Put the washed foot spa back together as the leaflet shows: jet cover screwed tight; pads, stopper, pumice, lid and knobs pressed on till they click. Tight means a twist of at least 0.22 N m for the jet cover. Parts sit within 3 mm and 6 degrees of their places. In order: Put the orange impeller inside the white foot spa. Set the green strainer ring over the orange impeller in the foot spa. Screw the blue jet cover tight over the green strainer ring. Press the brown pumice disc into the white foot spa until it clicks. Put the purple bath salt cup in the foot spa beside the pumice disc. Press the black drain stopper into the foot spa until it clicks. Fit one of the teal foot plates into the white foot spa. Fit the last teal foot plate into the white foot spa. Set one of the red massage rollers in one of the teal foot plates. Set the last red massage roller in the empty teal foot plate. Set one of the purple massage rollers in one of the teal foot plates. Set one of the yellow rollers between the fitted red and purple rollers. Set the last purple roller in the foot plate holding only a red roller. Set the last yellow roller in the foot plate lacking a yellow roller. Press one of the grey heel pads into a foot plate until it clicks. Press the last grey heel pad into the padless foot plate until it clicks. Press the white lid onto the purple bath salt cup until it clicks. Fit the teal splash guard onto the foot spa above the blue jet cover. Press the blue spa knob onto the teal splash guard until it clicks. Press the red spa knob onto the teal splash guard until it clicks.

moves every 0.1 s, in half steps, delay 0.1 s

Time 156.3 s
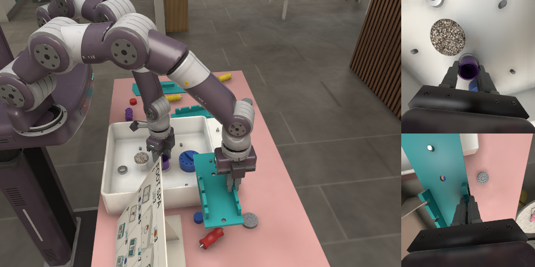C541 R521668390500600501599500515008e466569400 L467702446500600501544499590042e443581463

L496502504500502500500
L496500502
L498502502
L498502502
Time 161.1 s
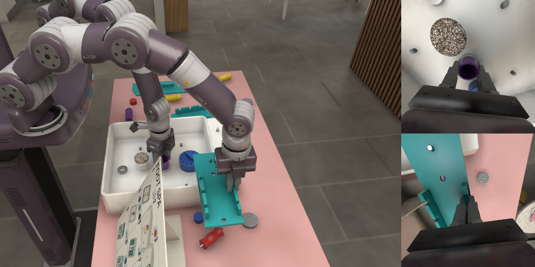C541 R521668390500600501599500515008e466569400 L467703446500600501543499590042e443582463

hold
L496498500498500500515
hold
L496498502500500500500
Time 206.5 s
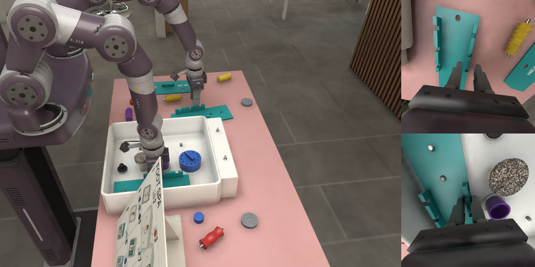C541 R464705430500600502485498599020e450579425 L493698531500600501471499596030e455582522

R498478498
R498472494498500500480
R502474486
R503480474498502500500
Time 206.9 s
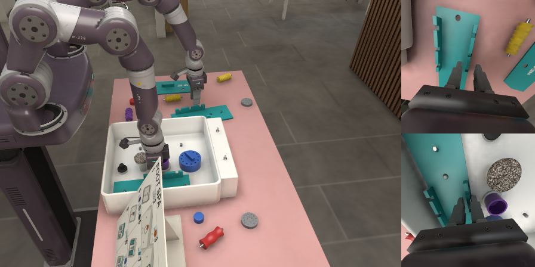C541 R464701430500600501485499599008e452574426 L493698531500600501471499596030e455582522

R505488462
R503500454
R503516456
R498504492500500500500
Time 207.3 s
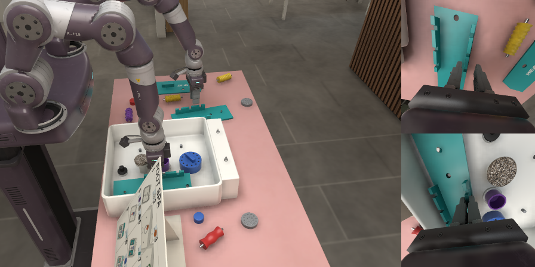C541 R465697426499600502484498599009e451571421 L492698532500600500471500596030e455582522

Re506502502 Le502502502
hold
hold
hold
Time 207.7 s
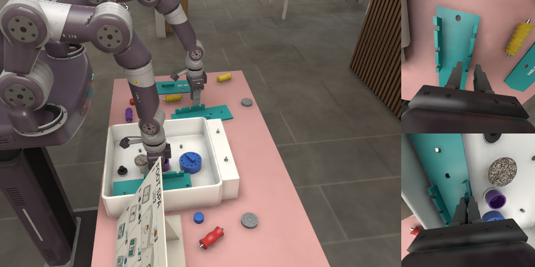C541 R465697426498600503483497598008e451571421 L493698531500600501471499596030e456582522

R500502496498504498500
R498500496
R498500498
R498500498498504498500
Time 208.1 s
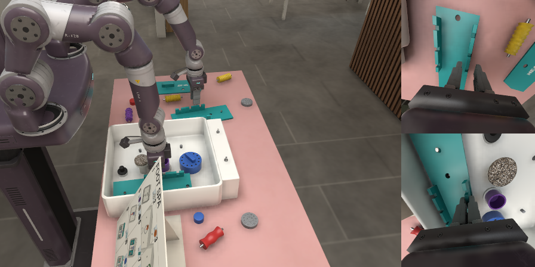C541 R465697426498600502483497599008e451571422 L493698531500600501471499596030e456582522

R498502498494504498500e516500512
R496502500494504498500e512502516
R496502502494504498500e496504514
R498502502492502498500
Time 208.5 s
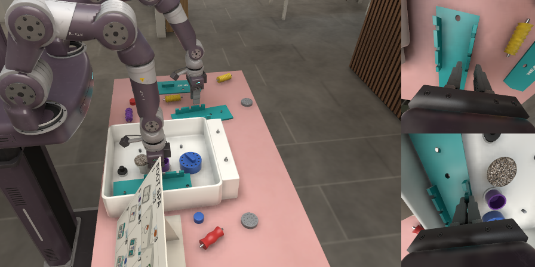C541 R465697426499600499485501599008e452571424 L493698531500600501471499596030e456582522

R498500500492500498500
R496500502494500498500
R498500504494502498500
R500500504494500498500
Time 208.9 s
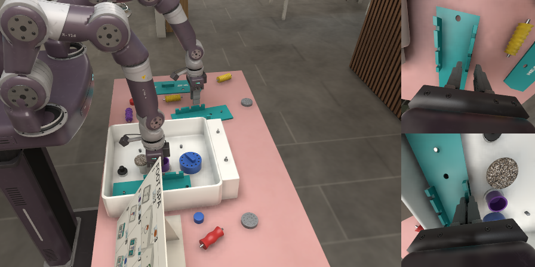C541 R465698427500600494486506599008e446573426 L492698531500600501471499596030e455582522

R498500502492500498500
R498498500492502496500
R498498502494502496500
R498498502494500498500
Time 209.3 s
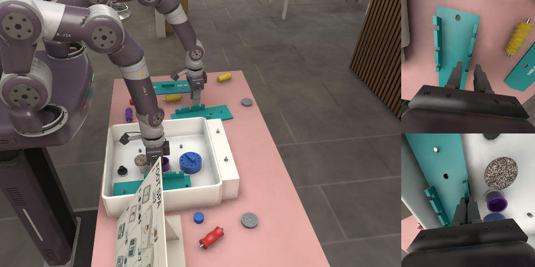C541 R465698427503599488487512598008e442575427 L493698531500600501471499596030e455582522

R498498502494500500500
R498500502496500498500
hold
R498496500498500500500
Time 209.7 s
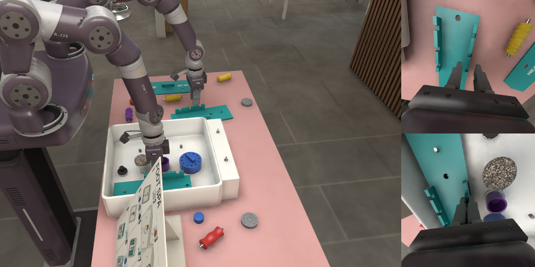C541 R465698428504599485487515598008e440576428 L493698531500600501471499596030e455582522

R498496498
hold
hold
hold
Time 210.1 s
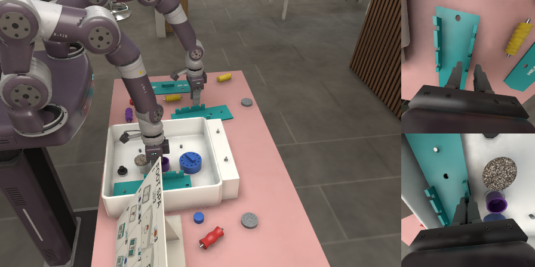C541 R465698428503599484487516598008e441576428 L493698531500600501471499596030e455582522

hold
hold
R498498502
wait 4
R496496500504500502500
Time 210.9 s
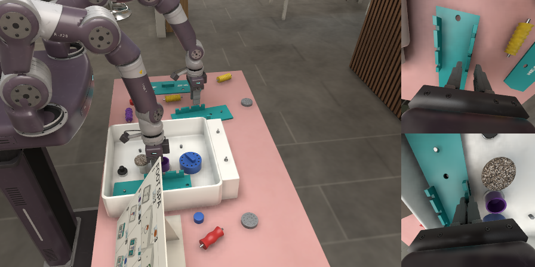C541 R465698428503599484487516598008e441576429 L493698531500600501471499596030e455582522

R496496500508498502500
R498496498508498502500
R498496498508498502500
R496496500508498502500
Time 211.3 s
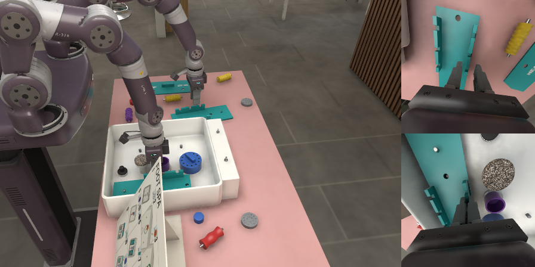C541 R464698428502599489486511598008e443574427 L493698531500600501471499596030e455582522

R496498500506500502500
R498498500506500502500
R500496500506498502500
hold
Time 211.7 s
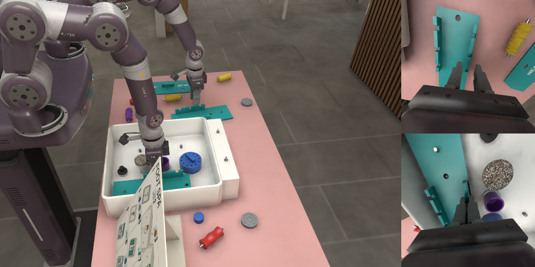C541 R464698428501600495485505599008e447573426 L493698531500600501471499596030e455582522

hold
hold
hold
R498498498
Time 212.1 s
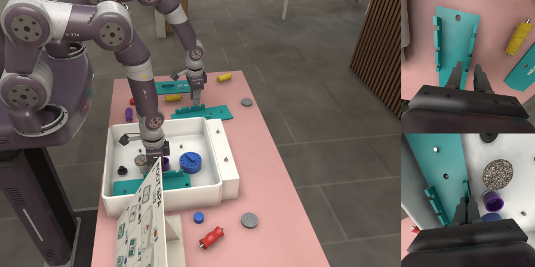C541 R464698428500600497484503599008e449572426 L493698531500600501471499596030e455582522

hold
hold
R500498498
hold
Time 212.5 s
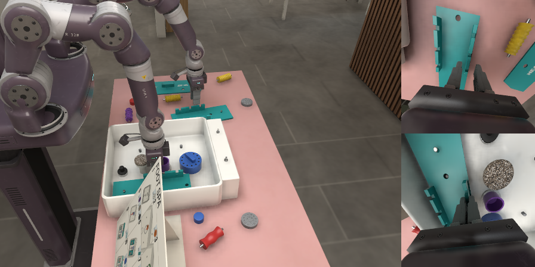C541 R464698428500600497484503599008e449572426 L493698531500600501471499596030e455582522

R500498498
R500500498
R500502498502500500500
R498498500500500500500
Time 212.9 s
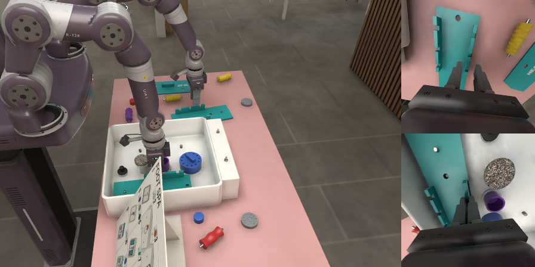C541 R465698428500600497484503599008e450573426 L492698531500600501471499596030e455582522

hold
hold
hold
hold
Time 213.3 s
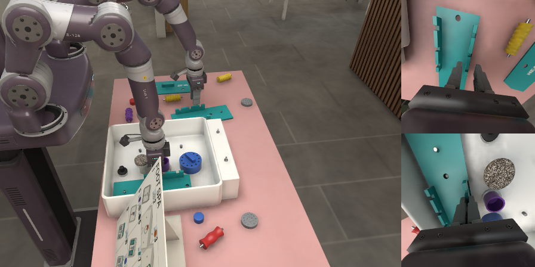C541 R465698428500600497484503599008e450573426 L493698531500600501471499596030e455582522

hold
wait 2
R500500500500498498500
hold
R500500500500500500500
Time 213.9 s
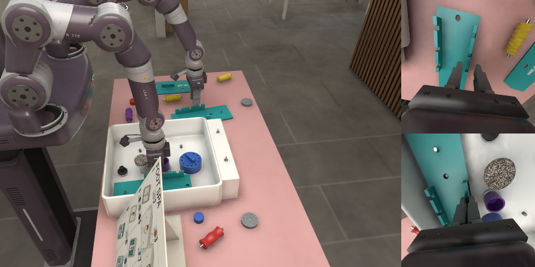C541 R465699428500600497483503599008e449573426 L492698531500600501471499596030e455582522

R500502500
R498502500
R498502500
R498502500
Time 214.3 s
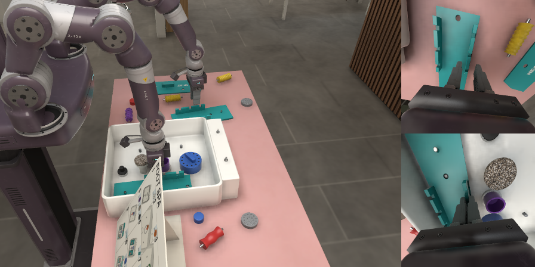C541 R465700428500600497484503599008e450574426 L493698531500600501471499596030e455582522

R498502500
R498502500
hold
R498500500
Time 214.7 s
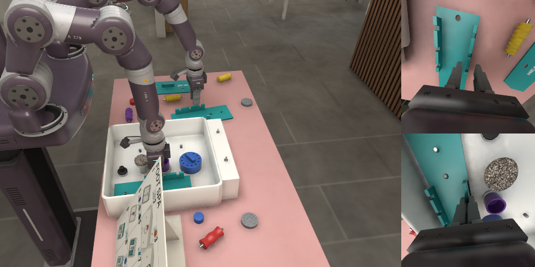C541 R465700428500600497484503599008e450575426 L493698531500600501471499596030e455582522

R498502500
R498502498500498498500
hold
R498500498
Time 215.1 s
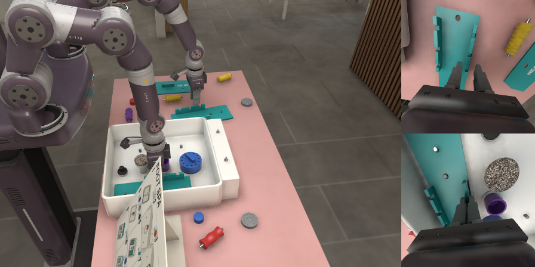C541 R465701428500600497483503599008e450575426 L493698531500600501471499596030e455582522

hold
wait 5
R500500498500500498515
R500500498500500498513
hold
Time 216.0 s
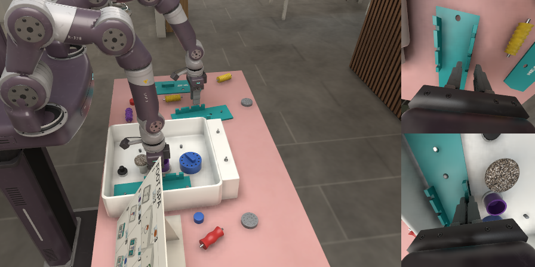C541 R465701428501600497483503599023e450576426 L493698531500600501471499596030e455582522

hold
R498498500500500500500
hold
hold
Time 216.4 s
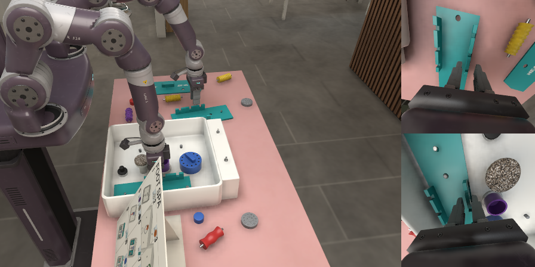C541 R465701428501600497483503599021e450576426 L493698531500600501471499596030e455582522

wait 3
R498498498
hold
hold
R498490498
R498482498
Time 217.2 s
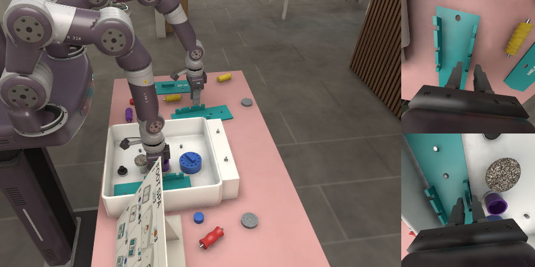C541 R465701428501600497483503599021e450575425 L493698531500600501471499596030e455582522

R498478500
R498480500
R498486500
R500492498
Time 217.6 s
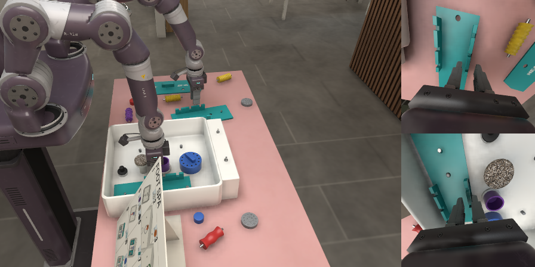C541 R465696428501600497483503599021e449571425 L492698531500600501471499596030e455582522

R502498486
R505500474
R507498470
R507498472502502500500
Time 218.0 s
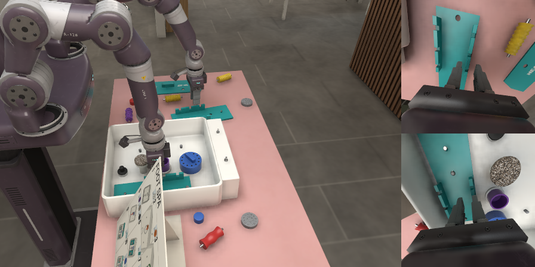C541 R466696423501600497483503599021e450571422 L493698531500600501471499596030e455582522

R505500472
R507500472502500500500
R504502482502500500500
R500506494502502500500
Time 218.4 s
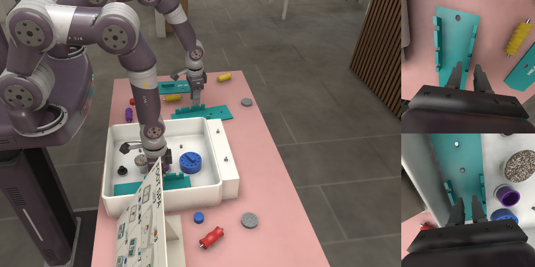C541 R467696418500600499484501599021e455570418 L493698531500600501471499596030e455582522

R498510500
R498516500
R498520500
R496522498
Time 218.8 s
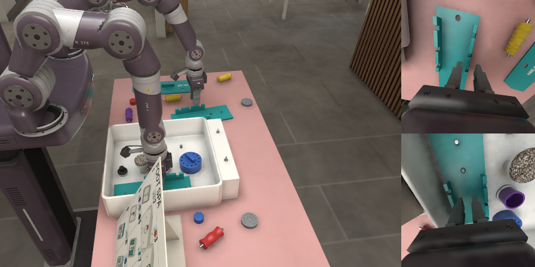C541 R467700418500600500485500599021e458574417 L493698531500600501471499596030e455582522

R498522498
R500520500
R498512500
hold
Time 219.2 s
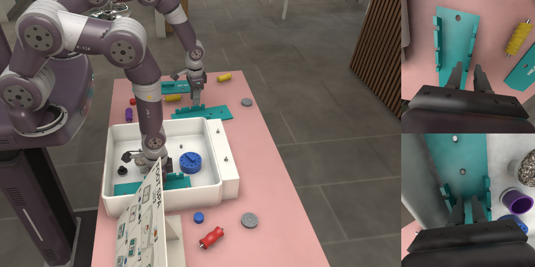C541 R467705418500600500485500599021e458578417 L493698531500600501471499596030e455582522

R500498500
hold
R498498500
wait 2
R498502500
R498504502
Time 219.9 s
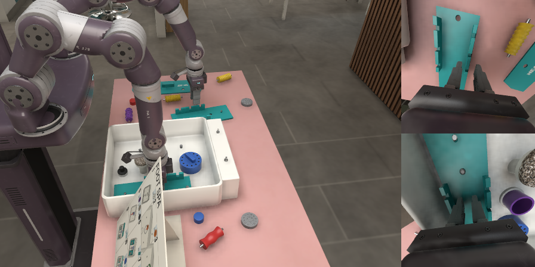C541 R467705418500600500485500599021e458579417 L493698531500600501471499596030e455582522

hold
R500502500
R500502500
R498502500
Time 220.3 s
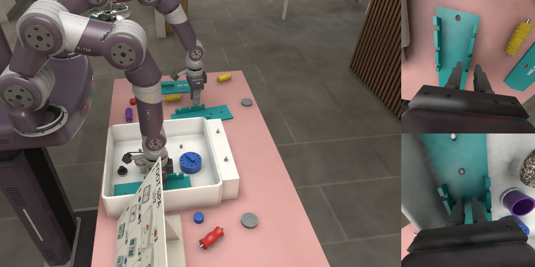C541 R468706418500600500485500599021e458579417 L493698531500600501471499596030e455582522

R498502500
R498502500
R498504502
hold
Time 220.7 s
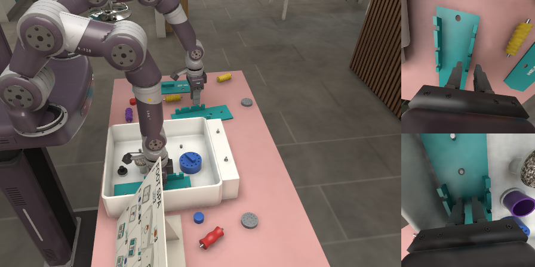C541 R467706418500600500485500599020e458580417 L492698531500600501471499596030e455582522

R498508500
R498510500
hold
R498512500
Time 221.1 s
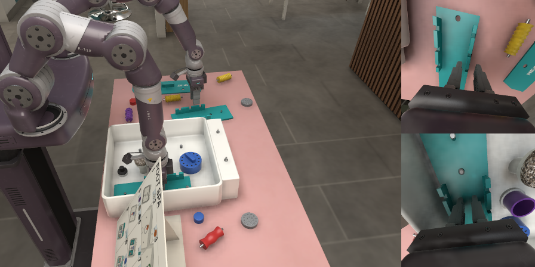C541 R467706418500600500485500599020e458580417 L492698531500600501471499596030e456582522

R496514500
R496516500
R496520500
hold
R500500500
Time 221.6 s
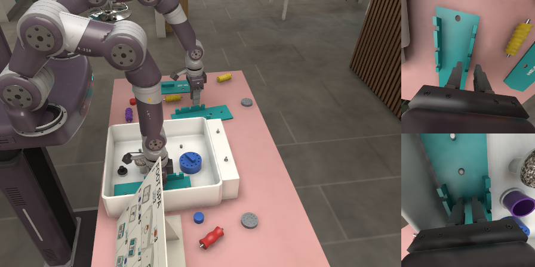C541 R467706418500600500485500599020e458580417 L492698531500600501471499596030e456582522

hold
hold
hold
hold
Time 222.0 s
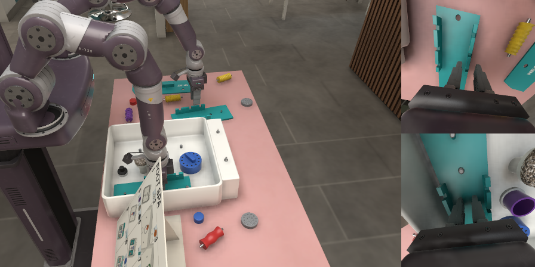C541 R468706418500600500485500599020e458580417 L493698531500600501471499596030e455582522

hold
R498502498
R498506498
R498508500
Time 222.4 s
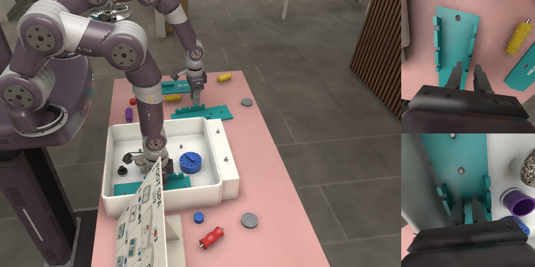C541 R468706418500600500485500599021e458580417 L493698531500600501471499596030e455582522

R498510500
R498512500
hold
R498514498
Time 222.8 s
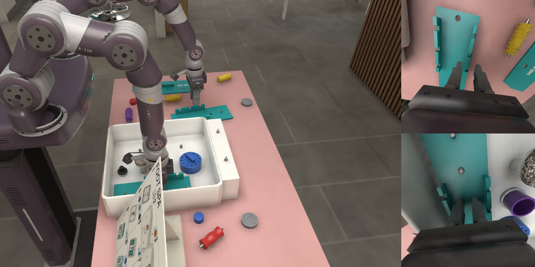C541 R468706418500600500485500599021e459580417 L492698531500600501471499596030e456582522

R498516498
hold
R500518500
R500520500
R500520498
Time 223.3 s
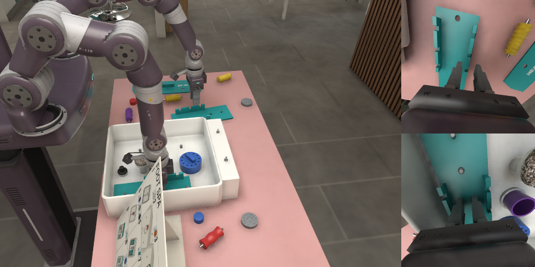C541 R468706418500600500485500599021e459580417 L492698531500600501471499596030e456582522

hold
hold
hold
hold
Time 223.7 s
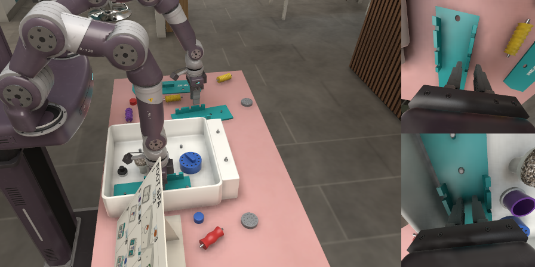C541 R468706418500600500485500599021e459580417 L492698532500600501471499596030e456582522

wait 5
R498522498
R498524500
R498526500
hold
R498528500
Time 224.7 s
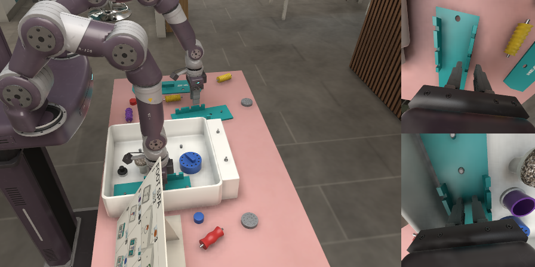C541 R468706418500600500485500599021e459580417 L492698531500600501471499596030e456582522

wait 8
R498520500
R498512498
R496504498
R496496498
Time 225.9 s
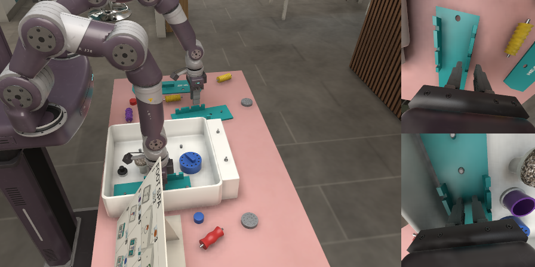C541 R468706418500600500485500599021e459580417 L493698531500600501471499596030e455582522

R496484500
R500472502
R502472500
R500474498
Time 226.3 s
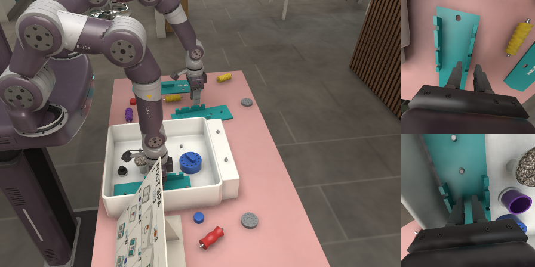C541 R468702418501600500485500599021e457575417 L492698531500600501471499596030e455582522

R498474498
R498476500
R498482500
R496490502
